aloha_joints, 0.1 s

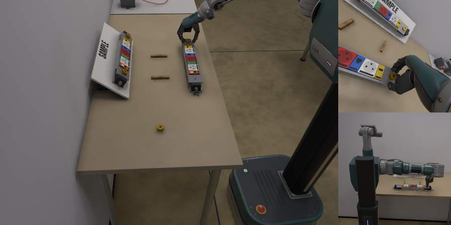R joints 86 103 -111 104 -114 31 -152, 396 -528 57, 0 0 -100, 97 -24 0, 35, tips 15 22 124, 24 72 126, 6 72 125, -10 40 65, -21 39 59. Torso joints 640. Base. Camera 670 647 744, -11 -70 -70, -99 14 2
[1.500, 1.804, -1.932, 1.813, -1.987, 0.549, -2.646, 0.37, 0.015, 0.022, 0.124, 0.024, 0.072, 0.126, 0.006, 0.072, 0.125, -0.010, 0.040, 0.065, -0.021, 0.039, 0.059, 0.640, 0.000, 0.000, 0.000]

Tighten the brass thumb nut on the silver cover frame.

[1.501, 1.803, -1.932, 1.811, -1.987, 0.550, -2.641, 0.37, 0.016, 0.022, 0.124, 0.023, 0.072, 0.125, 0.006, 0.073, 0.125, -0.010, 0.040, 0.066, -0.021, 0.040, 0.059, 0.640, 0.000, 0.000, 0.000]
